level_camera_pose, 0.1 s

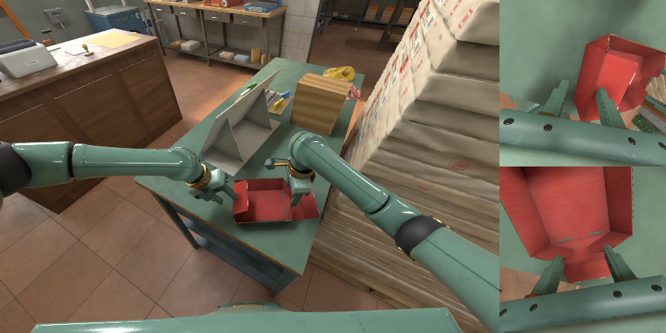R 139 522 322, -1 100 1, -5 -1 100, 63. L -76 530 307, 48 88 2, 88 -48 5, 45. Base. Head -2 50. Camera 590, 0 77 64, 100 0 0
R535631330499600501495499600063 L481633327548588502588452505045 B500500500 E500500

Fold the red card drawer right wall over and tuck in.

R534634330499600500495500600049 L481633327547588502588453505044
